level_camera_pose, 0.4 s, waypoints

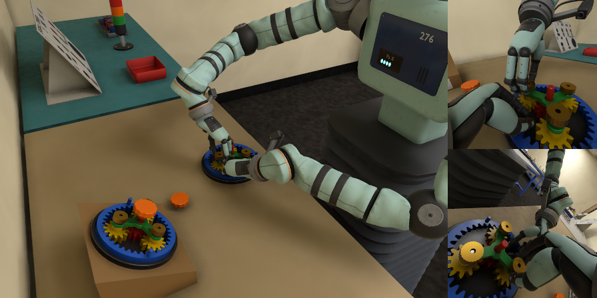R -12 568 738, 0 100 1, 68 1 -74, 20, tips 11 22 104, 18 55 105, 4 54 104. L 26 604 721, -7 73 68, 100 1 8, 0, tips 13 -30 104, 13 -48 105, 4 -36 63. Base. Camera 620, 0 60 80, 100 0 0
R497642434500600501568501426020t500500500i500500500m500500500 L506651430493573568600501508000t500500500i500500500m500500500 B500500500

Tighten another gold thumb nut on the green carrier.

R497642434501600500491500400004t504513498i500493499m500498500 L507654430494573568600500509002t492501500i499497501
